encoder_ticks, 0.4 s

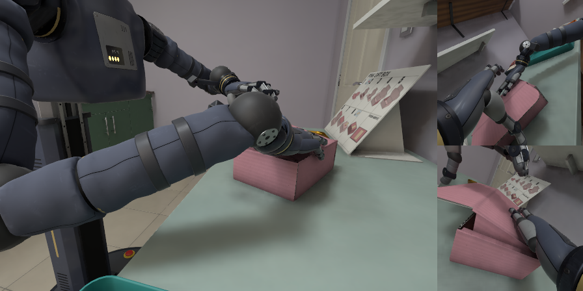R joints 25 25 -27 100 69 -57 -26, 536 -47 836, 9 43 -90, 55 73 41, 31, tips 54 102 79, 27 143 97, 4 153 102, -18 145 98, -32 103 103. L joints 48 54 -69 133 24 -32 41, 441 24 922, 33 -44 -84, -50 67 -55, 96, tips 15 36 106, 21 -130 106, 4 -130 108, -12 -131 104, -30 -124 85. Torso joints 645. Base. Camera 496 -507 1011, -22 94 -27, 97 24 1
2329,2337,1738,3186,2835,1401,1755,31,54,102,79,27,143,97,4,153,102,-18,145,98,-32,103,103,2593,2657,1258,3559,2325,1682,2513,96,15,36,106,21,-130,106,4,-130,108,-12,-131,104,-30,-124,85,645,0,0,2048

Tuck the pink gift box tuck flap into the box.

2329,2337,1737,3186,2834,1401,1755,32,54,101,80,27,144,97,4,154,102,-18,145,98,-32,104,103,2603,2638,1253,3531,2334,1688,2504,96,15,36,107,21,-130,107,4,-131,108,-13,-131,104,-31,-125,84,645,0,0,2048
